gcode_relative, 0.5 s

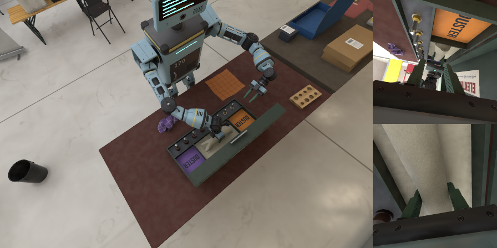R 605 -136 840, 14 0 -99, 99 1 14, 51. L 553 188 974, 0 -79 -61, 100 0 0, 40. Base. Camera 916 -515 2036, -41 21 -89, 60 79 -9

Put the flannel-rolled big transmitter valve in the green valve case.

T1 G91 G1 X-0.7 Y0.1 Z-2.1 A0.0 B0.0 C0.0 S46.5
